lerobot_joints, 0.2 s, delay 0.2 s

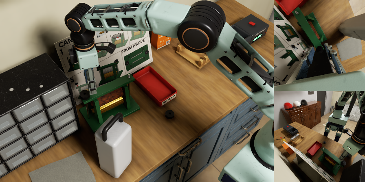R joints -24 48 -4 63 3 69 136, 611 240 1045, 0 0 -100, -90 43 0, 45. Torso joints 430. Base. Camera -9 615 1876, 45 -44 -77, -68 -73 1
{"j1.pos": -24.3, "j2.pos": 48.2, "j3.pos": -3.7, "j4.pos": 63.0, "j5.pos": 3.1, "j6.pos": 69.0, "j7.pos": 136.0, "grip.pos": 33, "t1.pos": 430.4, "forward.pos": 0.0, "left.pos": 0.0, "turn_left.pos": 0.0}

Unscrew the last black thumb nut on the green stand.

{"j1.pos": -25.8, "j2.pos": 53.5, "j3.pos": -5.3, "j4.pos": 54.9, "j5.pos": 4.6, "j6.pos": 71.9, "j7.pos": 144.0, "grip.pos": 33, "t1.pos": 430.4, "forward.pos": 0.0, "left.pos": 0.0, "turn_left.pos": 0.0}
